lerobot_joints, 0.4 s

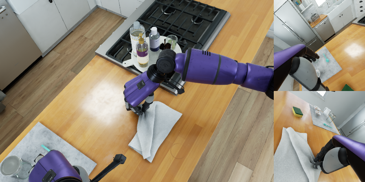R joints 62 28 -54 56 81 -63 -43, 957 -290 28, 1 0 -100, 54 84 0, 0, tips 27 69 219, 37 92 221, 7 90 219, -22 88 213, -48 92 192. L joints 65 12 -38 88 26 -102 38, 906 142 313, 0 0 -100, -100 0 0, 168, tips 26 18 216, 37 -182 218, 7 -183 219, -22 -184 213, -49 -181 180. Torso joints 604. Camera 615 90 1060, 35 -38 -85, -82 -57 -9
{"right_j1.pos": 62.2, "right_j2.pos": 27.5, "right_j3.pos": -53.7, "right_j4.pos": 56.3, "right_j5.pos": 81.0, "right_j6.pos": -63.4, "right_j7.pos": -43.0, "right_grip.pos": 0, "right_thumb_x.pos": 26.9, "right_thumb_y.pos": 68.8, "right_thumb_z.pos": 218.7, "right_index_x.pos": 37.3, "right_index_y.pos": 92.4, "right_index_z.pos": 220.7, "right_middle_x.pos": 7.3, "right_middle_y.pos": 90.2, "right_middle_z.pos": 219.0, "right_ring_x.pos": -21.6, "right_ring_y.pos": 88.5, "right_ring_z.pos": 212.9, "right_little_x.pos": -48.2, "right_little_y.pos": 91.9, "right_little_z.pos": 191.5, "left_j1.pos": 65.0, "left_j2.pos": 12.1, "left_j3.pos": -38.5, "left_j4.pos": 88.2, "left_j5.pos": 25.8, "left_j6.pos": -102.0, "left_j7.pos": 37.9, "left_grip.pos": 100, "left_thumb_x.pos": 26.3, "left_thumb_y.pos": 18.5, "left_thumb_z.pos": 216.2, "left_index_x.pos": 36.9, "left_index_y.pos": -182.3, "left_index_z.pos": 218.3, "left_middle_x.pos": 7.0, "left_middle_y.pos": -182.9, "left_middle_z.pos": 219.3, "left_ring_x.pos": -21.9, "left_ring_y.pos": -184.0, "left_ring_z.pos": 212.7, "left_little_x.pos": -49.1, "left_little_y.pos": -180.7, "left_little_z.pos": 180.0, "t1.pos": 604.2}

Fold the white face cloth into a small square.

{"right_j1.pos": 60.8, "right_j2.pos": 30.7, "right_j3.pos": -53.7, "right_j4.pos": 64.5, "right_j5.pos": 77.9, "right_j6.pos": -61.5, "right_j7.pos": -35.6, "right_grip.pos": 0, "right_thumb_x.pos": 30.2, "right_thumb_y.pos": 109.7, "right_thumb_z.pos": 202.1, "right_index_x.pos": 34.4, "right_index_y.pos": 68.7, "right_index_z.pos": 210.8, "right_middle_x.pos": 8.0, "right_middle_y.pos": 81.4, "right_middle_z.pos": 214.6, "right_ring_x.pos": -21.6, "right_ring_y.pos": 89.0, "right_ring_z.pos": 212.9, "right_little_x.pos": -48.2, "right_little_y.pos": 91.8, "right_little_z.pos": 191.5, "left_j1.pos": 65.0, "left_j2.pos": 12.2, "left_j3.pos": -38.4, "left_j4.pos": 88.3, "left_j5.pos": 25.8, "left_j6.pos": -102.1, "left_j7.pos": 37.9, "left_grip.pos": 100, "left_thumb_x.pos": 26.2, "left_thumb_y.pos": 18.4, "left_thumb_z.pos": 216.2, "left_index_x.pos": 36.9, "left_index_y.pos": -182.3, "left_index_z.pos": 218.3, "left_middle_x.pos": 7.0, "left_middle_y.pos": -182.9, "left_middle_z.pos": 219.3, "left_ring_x.pos": -22.0, "left_ring_y.pos": -184.0, "left_ring_z.pos": 212.7, "left_little_x.pos": -49.1, "left_little_y.pos": -180.7, "left_little_z.pos": 180.0, "t1.pos": 604.1}
